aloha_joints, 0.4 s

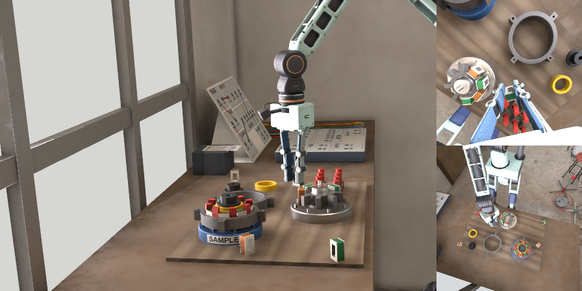R joints 6 38 22 107 -22 39 -28, 498 91 87, 0 0 -100, 83 -55 0, 23. Torso joints 380. Base. Camera 272 1652 495, 26 -95 -20, -97 -25 -6
[0.110, 0.662, 0.387, 1.871, -0.382, 0.680, -0.484, 0.16, 0.380, 0.000, 0.000, 0.000]

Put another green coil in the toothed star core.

[-0.098, 0.644, 0.409, 1.753, -0.335, 0.816, -0.183, 0.09, 0.380, 0.000, 0.000, 0.000]
